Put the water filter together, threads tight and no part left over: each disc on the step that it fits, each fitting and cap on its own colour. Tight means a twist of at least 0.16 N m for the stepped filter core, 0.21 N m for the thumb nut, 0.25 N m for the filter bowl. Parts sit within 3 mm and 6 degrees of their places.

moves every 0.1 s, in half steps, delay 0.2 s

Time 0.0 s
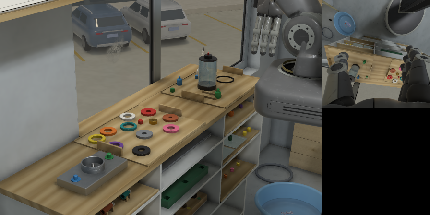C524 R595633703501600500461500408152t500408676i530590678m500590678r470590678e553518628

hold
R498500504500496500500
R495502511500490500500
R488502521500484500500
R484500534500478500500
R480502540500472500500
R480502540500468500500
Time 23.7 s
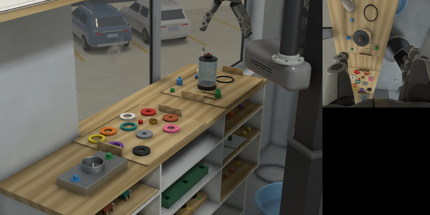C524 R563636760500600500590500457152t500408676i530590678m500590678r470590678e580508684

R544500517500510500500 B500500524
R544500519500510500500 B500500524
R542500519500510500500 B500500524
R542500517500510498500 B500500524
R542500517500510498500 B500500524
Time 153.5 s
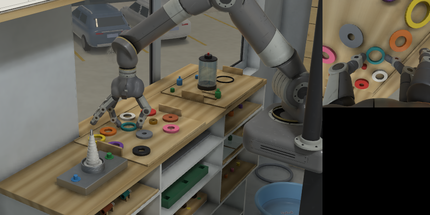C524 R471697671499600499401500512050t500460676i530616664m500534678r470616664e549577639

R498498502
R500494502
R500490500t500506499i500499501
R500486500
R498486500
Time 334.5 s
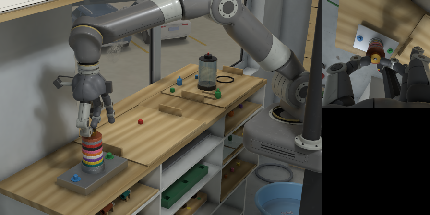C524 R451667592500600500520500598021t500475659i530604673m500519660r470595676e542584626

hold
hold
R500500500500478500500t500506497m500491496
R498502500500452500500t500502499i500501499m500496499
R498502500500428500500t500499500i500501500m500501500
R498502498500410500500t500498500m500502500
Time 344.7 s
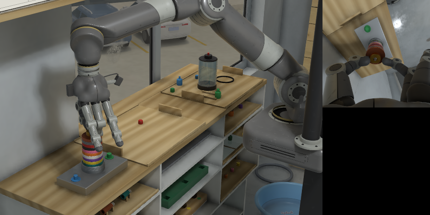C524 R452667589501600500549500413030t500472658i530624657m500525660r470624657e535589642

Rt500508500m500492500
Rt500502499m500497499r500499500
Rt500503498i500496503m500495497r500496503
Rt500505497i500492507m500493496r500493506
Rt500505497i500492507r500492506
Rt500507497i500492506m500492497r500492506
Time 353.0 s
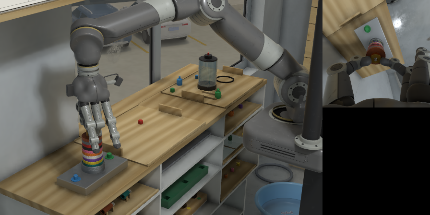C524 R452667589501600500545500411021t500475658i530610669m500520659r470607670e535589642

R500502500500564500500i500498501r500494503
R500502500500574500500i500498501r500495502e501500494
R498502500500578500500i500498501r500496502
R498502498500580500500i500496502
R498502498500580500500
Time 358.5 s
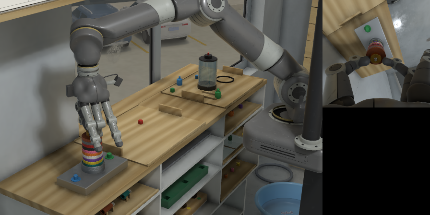C524 R452668589500600501550500413031t500472658i530625657m500526660r470624657e535590641

Rt500511500m500489500
Rt500502500m500497499
Rt500502499i500497503m500496498r500497503
Ri500495504m500497497r500495504
Rt500504498i500494505m500495498r500494505
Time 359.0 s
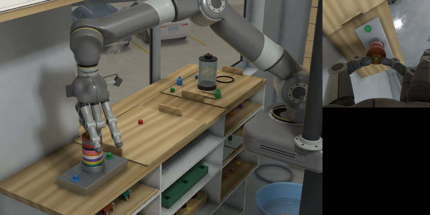C524 R452668589500600501549501413023t500476659i530625657m500522661r470624657e535590641

Ri500495504m500496499r500495504
Ri500494505r500494504
Rr500495504
R502500500500502500500r500495503
R500500500500512500500i500500499r500496503
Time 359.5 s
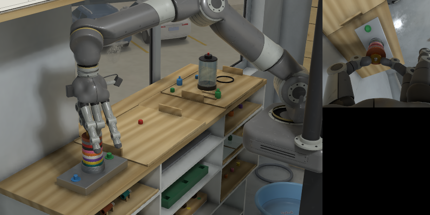C524 R452668589500600501549500413022t500475658i530616664m500521660r470615664e535590641

R500500500500524500500
R500500500500540500500i500501499
R500500500500552500500i500496502e500498500
R500500500500560500500
R500500500498564500500
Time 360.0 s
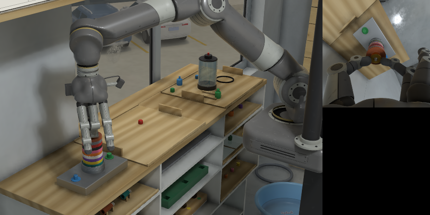C524 R451668589501600501527500404022t500475658i530615665m500521660r470611668e535589641

R500500498500568500500
R498500498500568500500
R498500498500568500500
R498500500500568500500
R498500500500568500500
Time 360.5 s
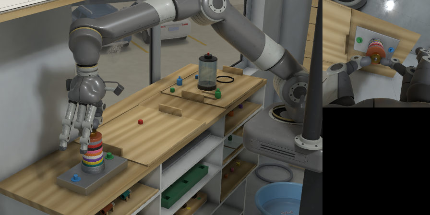C524 R451668589501600500463500407022t500475658i530610667m500520660r470611668e535589639

R498500500500568502500i500499501r500498501
R498500500500566502500t500505497i500498502
R498502500500568500500t500506497i500497503m500496499r500496502
R498502500500568500500i500494504m500495498r500495503
R498500500500568500500t500507497i500493504m500494498r500494504
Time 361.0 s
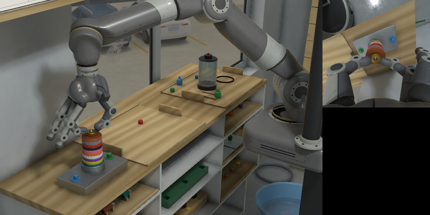C524 R450668590501600500410500456022t500475658i530609669m500520659r470608669e537587636

R498500498500568500500t500507496r500493504
R498500498500568500500t500508496i500494503m500493497r500494503
R498500498500568502500i500494503
R498500498500568502500i500494503r500495502e504500496
R496500498500568500500
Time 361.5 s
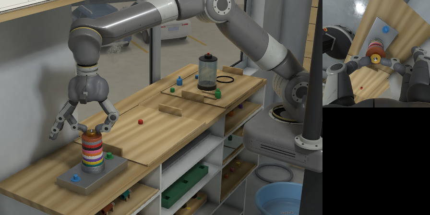C524 R450668591501600499401501514022t500475658i530601673m500520659r470600674e538586633

R496500498500568500500
R498500500500568500500
R498500502500568500500i500498501m500494498r500498501
R498500500500568500500
R500500500500568502500
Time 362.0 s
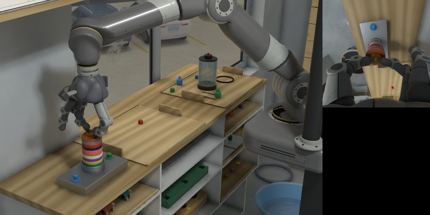C524 R450668591500600499431501572021t500475658i530596676m500520659r470596675e540586631

R500500500500568502500
R500500500500566500500
R500500500500562500500
R500500502500556500500
R500502502500544500500
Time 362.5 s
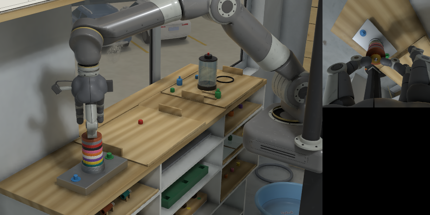C524 R451668591499600500489500599021t500476658i530595676m500521660r470595676e542585628

R500502502500530500500
R500502502500516500500
hold
R500500500
R500500500500498500500
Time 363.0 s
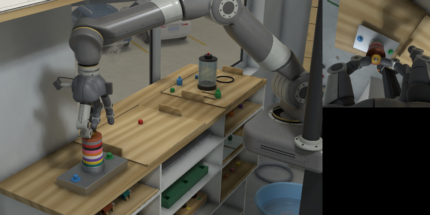C524 R451668591499600500520500598022t500476658i530595676m500521660r470595676e543585626

hold
hold
hold
R500500502500480500500t500506496
R500500502500456500500t500502499m500497499
R498500502500432500500t500499500m500501500
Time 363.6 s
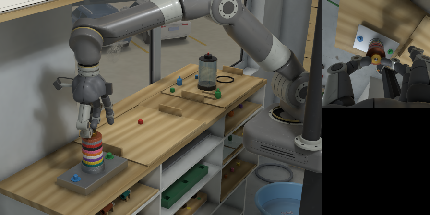C524 R451668591499600500519500598022t500476658i530595676m500521660r470595676e543585625

R500500502500412500500t500498500m500502500
R500500502500404500500t500496500m500504500
R498500500500404500500t500496500m500504500
R498500498500406500500i500509496r500509496
R500500498500406500500t500499500i500517491r500517491
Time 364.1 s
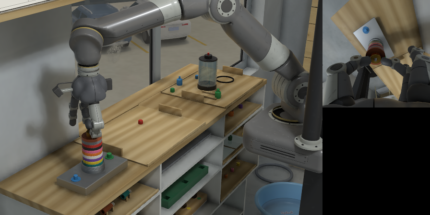C524 R450668591499600500452500587025t500474658i530595676m500522660r470595676e541585629

R500498500500404500500i500519489r500517490
R500500500500404500500i500515490r500516489
R498500500500404500500i500512491r500514489
R500500500500408498500i500510491r500511492
R500500500500426500500i500508493r500507494
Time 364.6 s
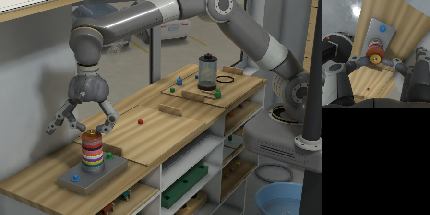C524 R450668590499600499401499513030t500472658i530613666m500525660r470612666e539586633

R500500500500448500500r500503497
R500498500500474500500
Rr500505496
R500500500502500500500r500505496
hold
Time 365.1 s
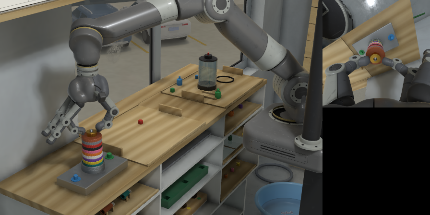C524 R450668590500600499411499454030t500472658i530624657m500525660r470620661e538587636

hold
Rt500505500m500496500
Rm500495500
Rt500505500m500495500
Rt500499500m500495500
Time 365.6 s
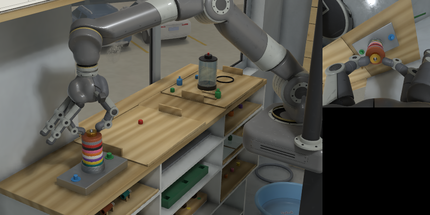C524 R450668590500600500411500454029t500472658i530624657m500525660r470624657e538587635

Rm500495500
Rm500495500
Rt500504498i500499501m500496498
Ri500496503r500498502
Rt500506498i500494505m500495497r500497503
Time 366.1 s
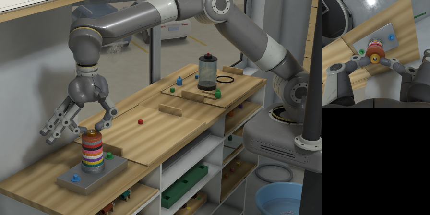C524 R450668590500600500411500454022t500473659i530624657m500518661r470625657e538587635

Ri500494505m500493497r500496503
Ri500495504r500496503
Rt500506497i500495504m500491496r500497503
Ri500495504r500494505
Rt500507497i500495503m500490495r500493505
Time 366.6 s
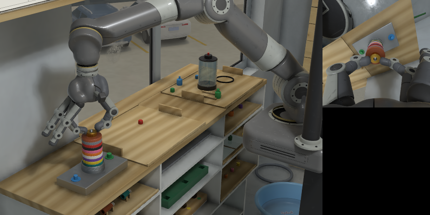C524 R450668590500600500411500454021t500474658i530617663m500519660r470620661e538587635

Ri500496503m500489495r500496503
Rt500508496i500497502m500488494r500498502
Ri500497502r500496502
Rt500509496i500497502m500487494r500497502
R500500500498502500500
R500500500498506500500t500510496i500497502m500485493r500496502
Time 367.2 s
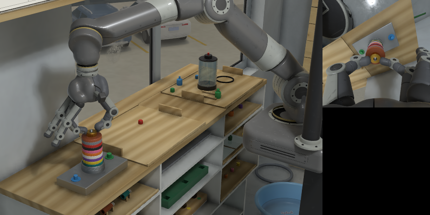C524 R450668590500600500411500454021t500474658i530611668m500519660r470613666e538587635

R500502500500508500500
R500502500500510500500t500511495i500497502m500484492r500495503
R500502500500512500500i500497502m500483491r500497502
R502502500500512500500
R502502500500510500500t500512494i500497502m500482490r500497502
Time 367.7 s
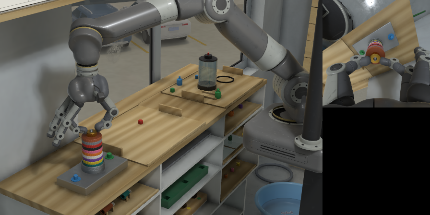C524 R450668590500600499409500458021t500474659i530607670m500519661r470607670e538587635

R502502500500508500500
Rt500513493i500497501m500480489r500496502
R500502500500504500500
R500502500500506500500t500514493i500497501m500479488r500496502
R502500500500506500500i500497502m500478487
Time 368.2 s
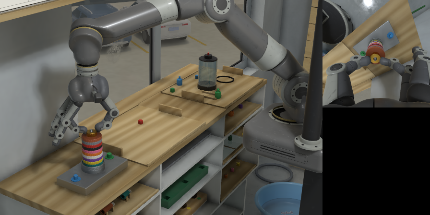C524 R450668590500600500406500465021t500474659i530603673m500519661r470603672e538587635

Rt500515492i500496502r500497501
R502502500500504500500i500496502m500477486r500497501
R502500500500506500500
R502500500500506500500t500516492i500497501m500476486r500498501
R502500500500506500500
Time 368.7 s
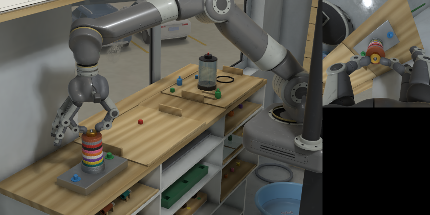C524 R450668590500600500405500468021t500474659i530598675m500519661r470598675e538587635

R502500500500506500500
R500502500500508500500
R500502500500512500500
R500502500500512500500r500499501
R500502500500512500500
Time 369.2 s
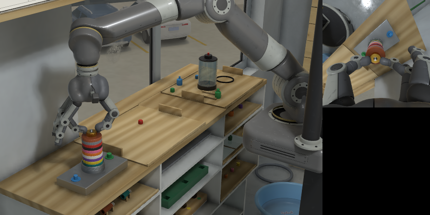C524 R450667590500600500404500473021t500475659i530595676m500519661r470596676e538587634

R500502500500514500500
R500502500500512500500
R502502500500510500500
hold
R500502500500504502500
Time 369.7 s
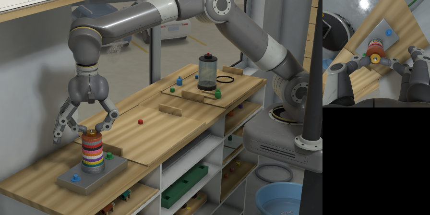C524 R450667590500600500401500485021t500475659i530595676m500519661r470595676e538587634

R500500500500500500500
hold
hold
hold
hold
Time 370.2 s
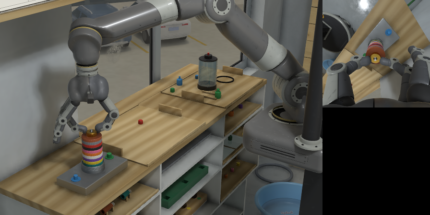C524 R450667590501600500401501485021t500475659i530595676m500519661r470595676e538587634

R500500500500504500500
R500500500500508500500
R500500500500510500500
R500500500500510500500
R500500500500508500500
R500500500500506500500
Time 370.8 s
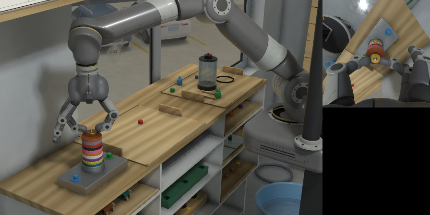C524 R450667590501600500401501490021t500475659i530595676m500519661r470595676e538587633

R500500500500506500500
hold
R500500500500504500500
R500500500500506500500
hold
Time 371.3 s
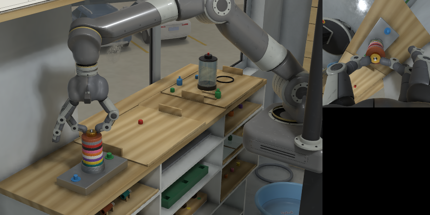C524 R450667590501600500400501494021t500475659i530595676m500519661r470595676e538587633

R502500500500504502500
R502500500500504502500
R502500500500506500500
hold
R502500498500504500500
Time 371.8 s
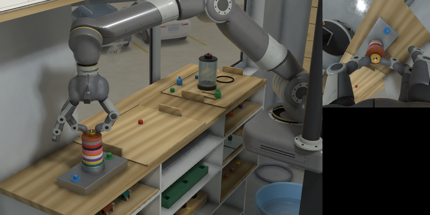C524 R450667590500600500400500497021t500475659i530595676m500519661r470595676e539586633

hold
hold
hold
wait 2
R500500500500506500500
R500500500500508500500
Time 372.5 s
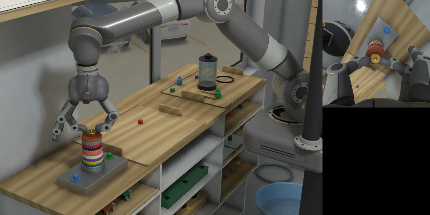C524 R450667590500600500400500499021t500475659i530595676m500519661r470595676e539586633

R500500500500508500500
R500500500500508500500
R500500500500508500500
R500500500500508500500
hold
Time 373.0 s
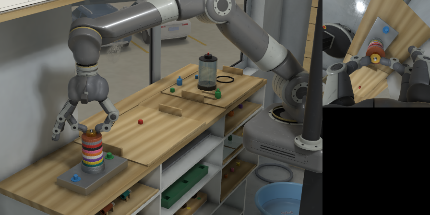C524 R450667590500600500400500504021t500475659i530595676m500519661r470595676e539587633

R500500500500504500500
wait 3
Rt500508496m500487494
Rt500501500m500499500
Rt500498500m500501500
Rt500497500m500503500
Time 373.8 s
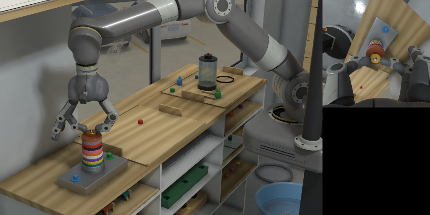C524 R450667590501600500400501507021t500475659i530595676m500519661r470595676e539587632

Rt500495500m500505500
Rt500493500i500509496m500509500r500508496
Rt500491499i500516491m500512499r500517491
Rt500494499i500517491r500517490
Ri500516490r500516489
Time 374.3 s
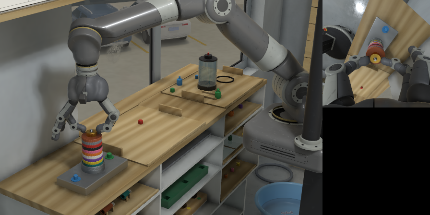C524 R450667590501600500400501508030t500471659i530596675m500524661r470596676e539587632

Ri500513491r500512491
Ri500511491r500512491
hold
hold
R500490502i500502498r500502498
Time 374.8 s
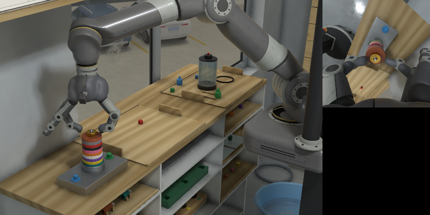C524 R450667590501600500400501508045t500465658i530620661m500533660r470620661e539587632

R500482504
R505482509498502500500
R512488519500506500500
R518492532500512500500
R525496541500516500500
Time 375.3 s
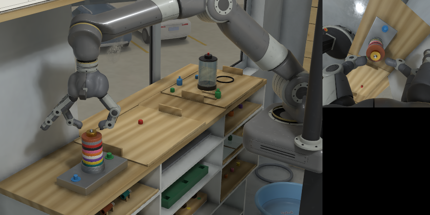C524 R450665591500600499400500508045t500464658i530624657m500533660r470624657e540585633

R533500557500522500500
R538502566500528500500
R543500578500530500500
R544498586500534500500
R544496588500536500500
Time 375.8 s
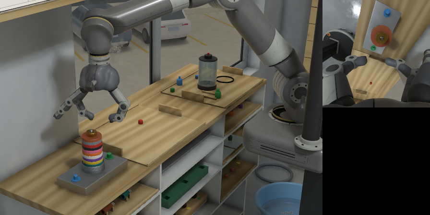C524 R457664605500600500404500527045t500464658i530624657m500533660r470625657e549577640

R546496587500534498500
R546498585500534498500
R546498585500536500500
R545494581500536500500
R545492577500534498500
